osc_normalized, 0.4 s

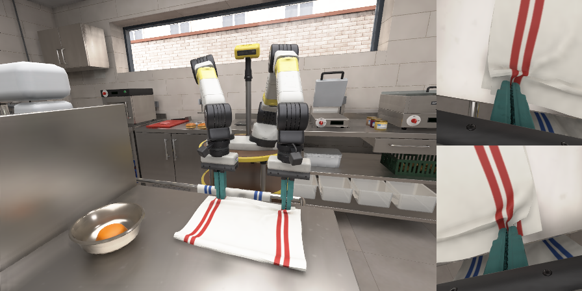R 676 61 896, 0 0 -100, -4 -100 0, 2. L 684 268 895, 0 -1 -100, -4 -100 1, 2. Camera 1265 265 1232, -91 -32 -26, -32 95 -4

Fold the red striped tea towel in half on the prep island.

[0.033, -0.011, 0.088, 0.000, 0.000, -0.001, 1.00, 0.035, -0.014, 0.089, 0.010, 0.003, -0.002, 1.00]
